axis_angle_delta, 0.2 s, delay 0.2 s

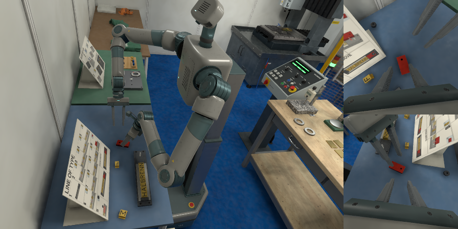R 463 -86 942, 3 50 -87, 100 -5 0, 46. L 430 30 909, 38 -22 -90, -50 -86 0, 56. Camera 512 930 1910, -27 -72 -64, -96 24 14

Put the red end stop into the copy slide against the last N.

right position: 0.1 0.0 0.0
left position: 1.2 -2.3 -0.3; rotation: 0.01 0.01 1.00 10.0
